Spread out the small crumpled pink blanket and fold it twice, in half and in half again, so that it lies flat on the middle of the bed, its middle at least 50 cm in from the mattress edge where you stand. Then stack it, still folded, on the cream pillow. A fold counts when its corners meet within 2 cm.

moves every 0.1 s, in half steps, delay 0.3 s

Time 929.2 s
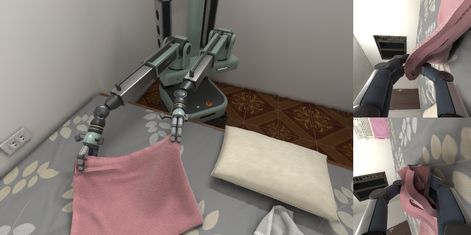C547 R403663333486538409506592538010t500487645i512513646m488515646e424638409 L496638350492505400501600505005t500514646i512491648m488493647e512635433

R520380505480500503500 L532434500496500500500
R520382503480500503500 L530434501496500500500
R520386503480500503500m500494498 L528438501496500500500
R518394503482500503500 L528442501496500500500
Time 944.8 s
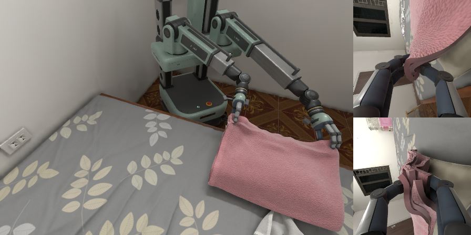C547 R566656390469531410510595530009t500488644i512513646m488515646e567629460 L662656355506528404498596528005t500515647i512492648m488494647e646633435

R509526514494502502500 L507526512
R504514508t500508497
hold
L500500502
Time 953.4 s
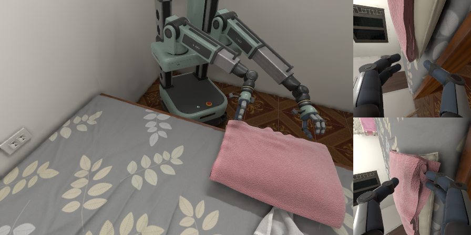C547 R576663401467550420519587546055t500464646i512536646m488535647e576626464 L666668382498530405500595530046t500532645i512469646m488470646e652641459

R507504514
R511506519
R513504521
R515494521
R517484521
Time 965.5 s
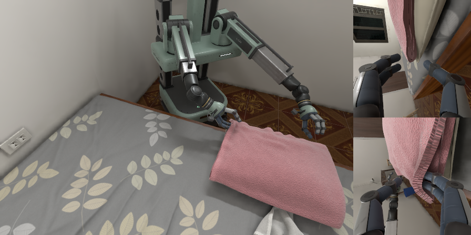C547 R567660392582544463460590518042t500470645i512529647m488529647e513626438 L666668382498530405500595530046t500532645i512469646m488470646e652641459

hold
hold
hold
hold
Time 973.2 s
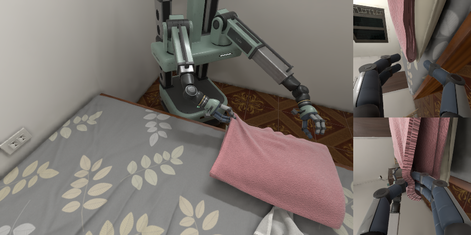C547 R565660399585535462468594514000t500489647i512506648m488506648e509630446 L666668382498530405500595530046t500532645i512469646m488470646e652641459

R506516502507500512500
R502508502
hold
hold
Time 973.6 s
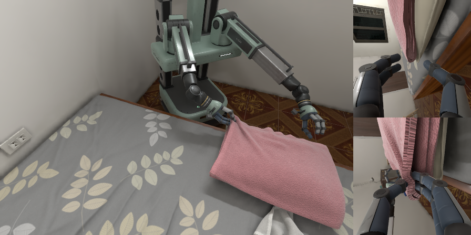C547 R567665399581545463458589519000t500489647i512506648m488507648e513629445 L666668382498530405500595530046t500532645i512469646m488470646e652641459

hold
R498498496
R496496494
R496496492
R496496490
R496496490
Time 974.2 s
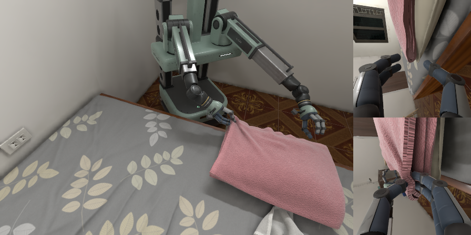C547 R567666399581547464457588519000t500489647i512507648m488507648e513629445 L666668382498530405500595530046t500532645i512469646m488470646e652641459

R496494490
Rt500509496i500494497m500495497
R500492496t500503498i500500498m500500498
R502492498t500497499i500506499m500506499
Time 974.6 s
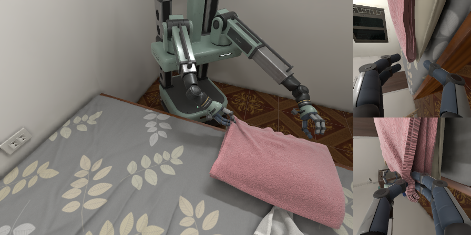C547 R566665398581547464457588519000t500489647i512506648m488507648e512628443 L666668382498530405500595530046t500532645i512469646m488470646e652641459

R502492498t500498499i500505499m500504499
R502492498t500493500i500508499m500508500
R504492498t500494500m500506500
Rt500494500i500506500m500506500
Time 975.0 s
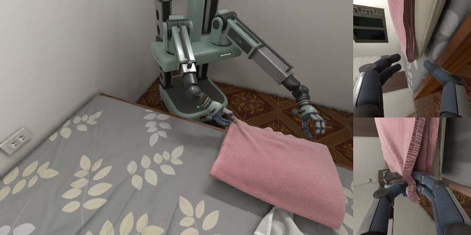C547 R566664397581547464457588519004t500489646i512510647m488510647e512628442 L666668382498530405500595530046t500532645i512469646m488470646e652641459

R504494500
hold
R500496500
hold
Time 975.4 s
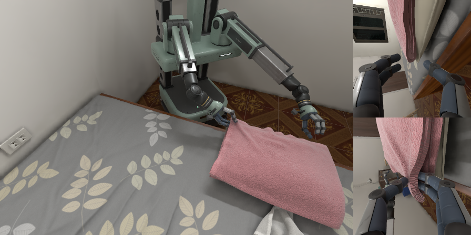C547 R567663397581547464457588519018t500482646i512517647m488517647e513627442 L666668382498530405500595530046t500532645i512469646m488470646e652641459

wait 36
R500500500t500497500i500503500m500502500
R498504500t500495500i500505500m500505500
R496506500
R494508500t500495500i500505500m500505500
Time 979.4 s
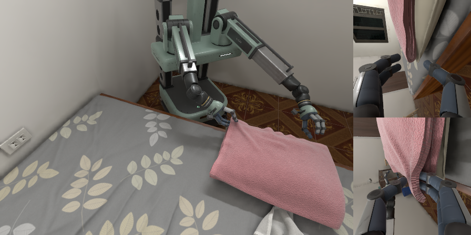C547 R567663397581547464457588519020t500481646i512518647m488518647e513627442 L666668382498530405500595530046t500532645i512469646m488470646e652641459

R492508500i500504500m500504500
R490508502t500495500i500505500m500505500
R488510503m500504500
R486510505t500496500i500504500m500504500
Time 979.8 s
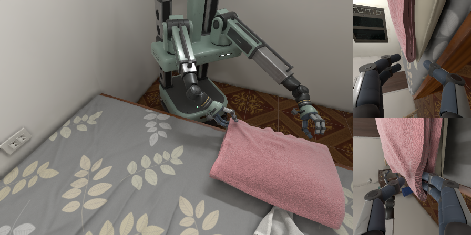C547 R566664397581547464457588519031t500475646i512523647m488523647e512628442 L666668382498530405500595530046t500532645i512469646m488470646e652641459

R481508513
R477506521t500497500i500503500m500503500
R471506525
R473504525
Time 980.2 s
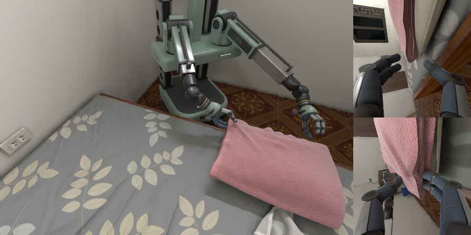C547 R564666397581547464457588519040t500471646i512528647m488528647e510629443 L666668382498530405500595530046t500532645i512469646m488470646e652641459

R481502517
hold
hold
hold
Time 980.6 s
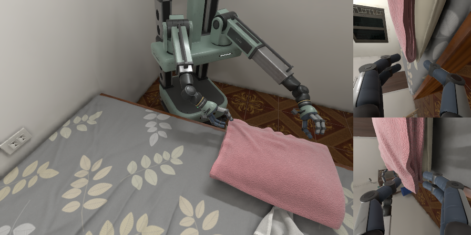C547 R559667401581547464458589519044t500469646i512530647m488530647e507630447 L666668382498530405500595530046t500532645i512469646m488470646e652641459

hold
R485492481498512500500
R472484459494526498500
R461480444492538498500
R457478438492542498500
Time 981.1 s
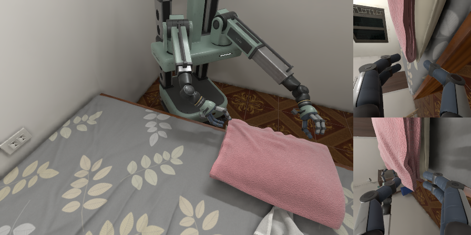C547 R559668402581547464457588519045t500468646i512530647m488530647e506630447 L666668382498530405500595530046t500532645i512469646m488470646e652641459

R457476436492544498500
R457476434492546498500
R457476436492548496500
R459478440492548496500
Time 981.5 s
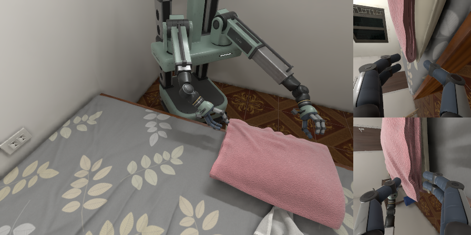C547 R553665393573544448462590523045t500468646i512530647m488530647e506629448 L666668382498530405500595530046t500532645i512469646m488470646e652641459

R459480444494550494500
R463482448494550494500
R468482455494550494500
R470484461494548494500
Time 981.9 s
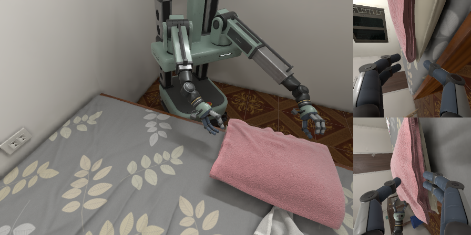C547 R545661382557541428471591528045t500468646i512530647m488530647e507627449 L666668382498530405500595530046t500532645i512469646m488470646e652641459

R477486471494548494500
R479488477494548492500
R485490487494548492500
R490492494496546492500
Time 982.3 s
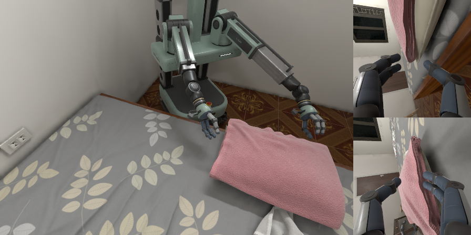C547 R539658373535536414483593532045t500468646i512530647m488530647e512627449 L666668382498530405500595530046t500532645i512469646m488470646e652641459

R496496504496544492500
R501498514496544494500
R507502524496542494500
R512504531498540494500
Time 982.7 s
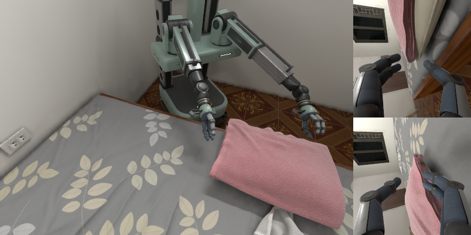C547 R535656370508532406497595532045t500468646i512530647m488530647e523628450 L666668382498530405500595530046t500532645i512469646m488470646e652641459

R516506541498538496500
R518508549498538496500
R523510557498536498500
R527512563498534500500
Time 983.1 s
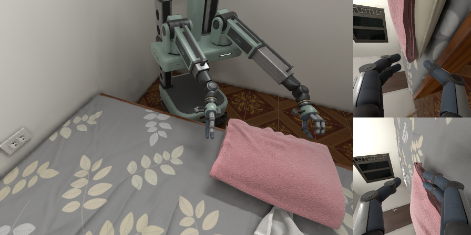C547 R535657374486530406509595529045t500468646i512530647m488530647e535630453 L666668382498530405500595530046t500532645i512469646m488470646e652641459

R531514569498532500500
R536516574498528502500
R538518578500526502500
R538518580500524504500
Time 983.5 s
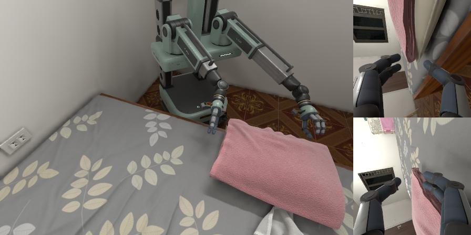C547 R538659382469529409515596526045t500468646i512530647m488530647e544632457 L666668382498530405500595530046t500532645i512469646m488470646e652641459

R538518580500522506500
R538518580498520506500
R538520578498516508500
R536518572498514510500
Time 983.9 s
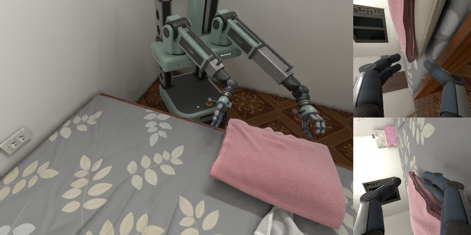C547 R545662397453528416517596522045t500468646i512530647m488530647e558636466 L666668382498530405500595530046t500532645i512469646m488470646e652641459

R524512549500510508500
R513506525
R504502508
hold
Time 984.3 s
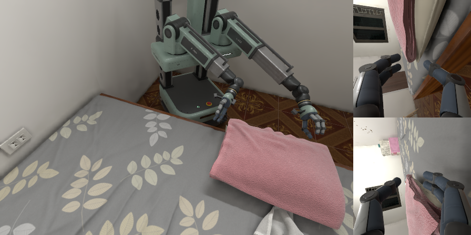C547 R551665409445525420515597520045t500468646i512530647m488530647e566639472 L666668382498530405500595530046t500532645i512469646m488470646e652641459

hold
hold
hold
R500498498
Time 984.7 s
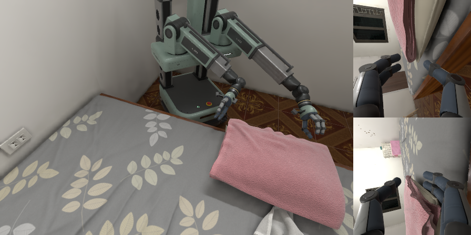C547 R552666413443524422514597520045t500468646i512530647m488530647e569640474 L666668382498530405500595530046t500532645i512469646m488470646e652641459

hold
R498498498
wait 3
R523504519500494500500
R546508538500488500500
R565512553500484500500
R571514553500484500500
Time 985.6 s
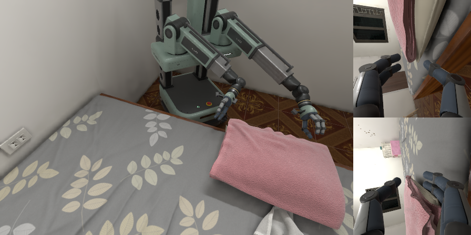C547 R553666413443524421514597520045t500468646i512530647m488530647e569641474 L666668382498530405500595530046t500532645i512469646m488470646e652641459

R583512528500482500500
R596512501500482500500
R605510481500482500500
R605510475500484500500
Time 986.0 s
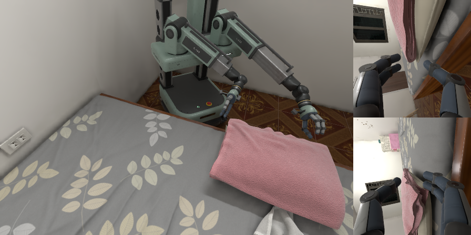C547 R563668421450524417512597521045t500468646i512530647m488530647e573642481 L666668382498530405500595530046t500532645i512469646m488470646e652641459

R573506480500488500500
R537502488
hold
R502498500
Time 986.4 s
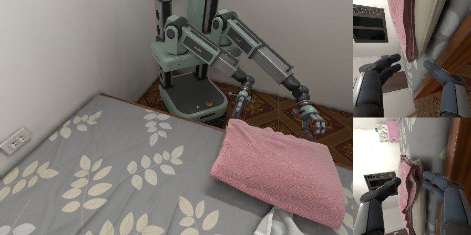C547 R582670418459523412509597522045t500468646i512530647m488530647e587645481 L666668382498530405500595530046t500532645i512469646m488470646e652641459

hold
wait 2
R472490493506500496500
R443482487512502493500
R421476484514504493500
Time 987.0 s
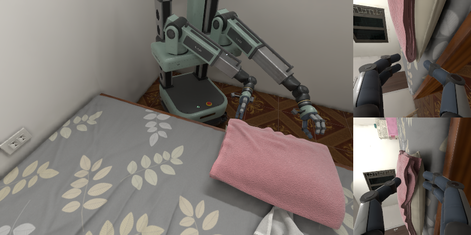C547 R584670417460524411509597522045t500468646i512530647m488530647e587645481 L666668382498530405500595530046t500532645i512469646m488470646e652641459

R419476482514504493500
R441480483510502496500
R465486482
R485490481
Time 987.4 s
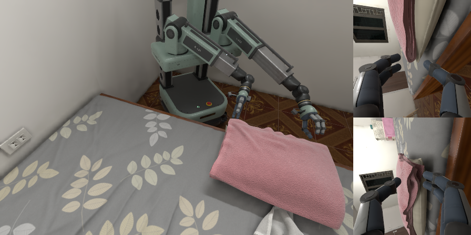C547 R576668415460529413512596526045t500468646i512530647m488530647e580640479 L666668382498530405500595530046t500532645i512469646m488470646e652641459

R491492480
R491492480
R493492482
R495494488
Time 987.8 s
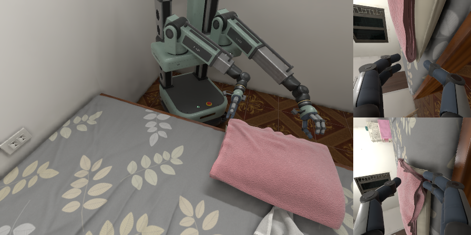C547 R568666412460534415514594531045t500468646i512530647m488530647e573636476 L666668382498530405500595530046t500532645i512469646m488470646e652641459

hold
hold
R498498500
hold
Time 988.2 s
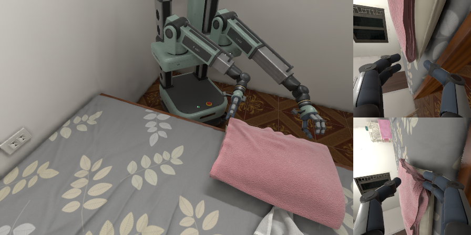C547 R567665409460534415514594531045t500468646i512530647m488530647e572635474 L666668382498530405500595530046t500532645i512469646m488470646e652641459

hold
R502500508
R505504514
R507506520
R505506522
R493504524496506502500
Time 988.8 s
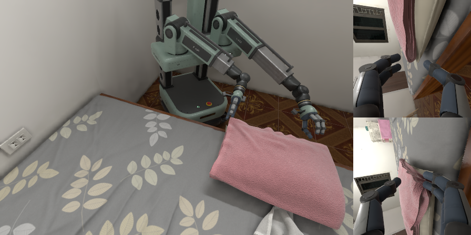C547 R567665409460533415514594530045t500468646i512530647m488530647e572635474 L666668382498530405500595530046t500532645i512469646m488470646e652641459

R477504527490514504500
R463502530486518507500
R461502528486520509500
R471502521490514506500
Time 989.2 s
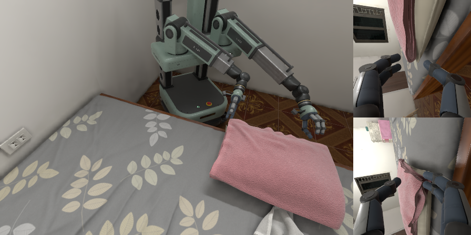C547 R568666413459533415514594530045t500468646i512530647m488530647e573636477 L666668382498530405500595530046t500532645i512469646m488470646e652641459

hold
hold
hold
hold
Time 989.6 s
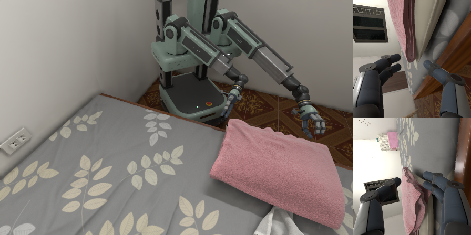C547 R562666418450525417513597521045t500468646i512530647m488530647e573640480 L666668382498530405500595530046t500532645i512469646m488470646e652641459

R508498506500498500500t500492500i500508500m500508500 L498492510t500507500i500493500m500492500
R521500513500496500500 L495484524
R535500518500494500500 L494476538
R545500520500492500500 L492470546
R557498515500490500500 L493466554
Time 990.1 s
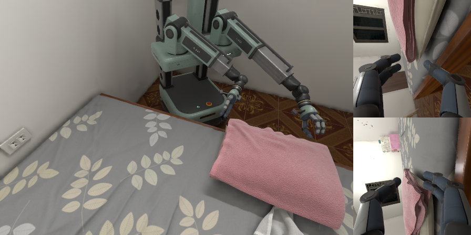C547 R562666419449524417512597520051t500465646i512533647m488533647e574641481 L665668383498530405500595530051t500535645i512466646m488467646e652640460

R567496509500488500500 L491464559
R572494501500488500500 L491464559
R574492494500488500500 L491466555
R568492489500490500500 L492470546
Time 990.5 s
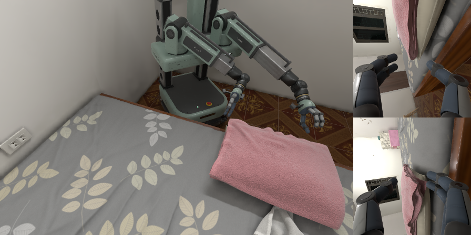C547 R569667421452524415511597521060t500461646i512538647m488538647e578641483 L664663390498530405500595530059t500539645i512462646m488462646e650637466

R557492487500492500500 L494474538
R538496490 L495484522
hold
hold
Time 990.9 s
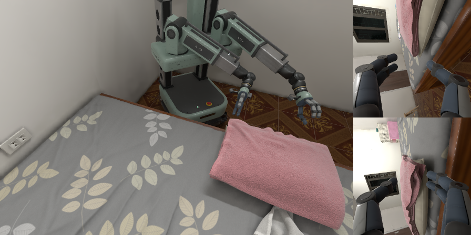C547 R581666421458524412510597522060t500461646i512538647m488538647e586641484 L663658399498530405500595530060t500539645i512462646m488462646e648632475

R500498500 L500498502
hold
hold
hold
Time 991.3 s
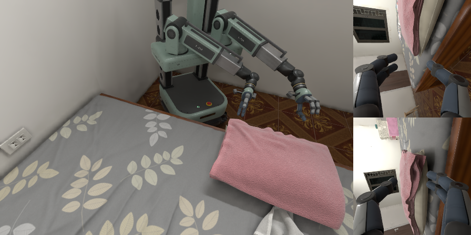C547 R586665420460524412509597522060t500461646i512538647m488538647e590641483 L662656402498530405500595530060t500539645i512462646m488462646e647630478

hold
hold
L500500498
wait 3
R498468500504500498500t500495500i500505500m500505500 L498476502t500505500i500495500m500495500
R496436498506500496500 L496450504
R492398498510500496500 L494422506
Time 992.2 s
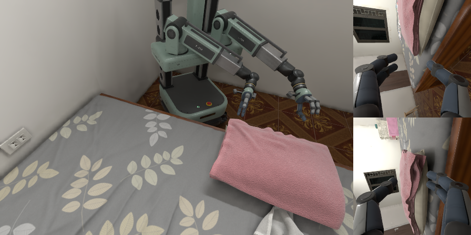C547 R586665420460524412509597522060t500461646i512538647m488538647e589641483 L663656402498530405500595530060t500539645i512462646m488462646e647630478

R490376498510500496500 L492406506
R488364499512500495500 L492396506
R488362499512500493500 L492394506
R490376496510500496500 L494404506
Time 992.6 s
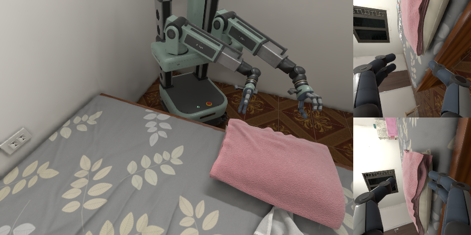C547 R586654420460528413511596526069t500456646i512542647m488542647e587627483 L662648403498530405500595530068t500543645i512458646m488458646e646621479

R492396498508500496500 L494422504
R494434498 L496450502
hold
R498490500500500500500 L500490500
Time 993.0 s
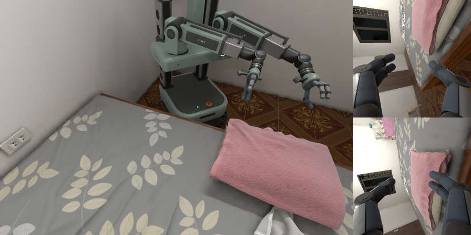C547 R584632419461536415514593532069t500456646i512542647m488542647e585606482 L661631404498531405500595531069t500543645i512458646m488457646e645608481

hold
hold
hold
hold
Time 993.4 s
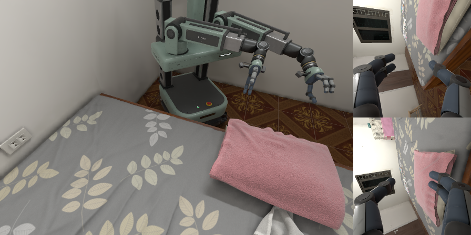C547 R583626419462537415515593534069t500456646i512542647m488542647e584602482 L661626404498530405500595530069t500543645i512458646m488457646e645606481

hold
hold
hold
hold
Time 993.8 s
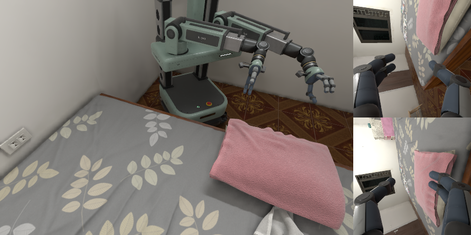C547 R583626419462537415515593534069t500456646i512542647m488542647e584602482 L661626404498530405500595530069t500543645i512458646m488457646e645606481

hold
L498498500
hold
hold
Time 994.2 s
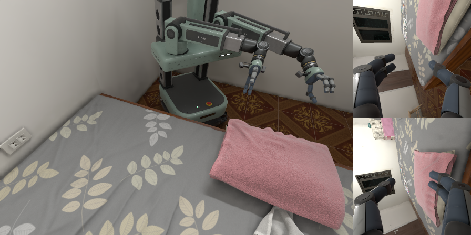C547 R583626419462537415515593534069t500456646i512542647m488542647e584602482 L661626404498530405500595530069t500543645i512458646m488457646e645606481

done
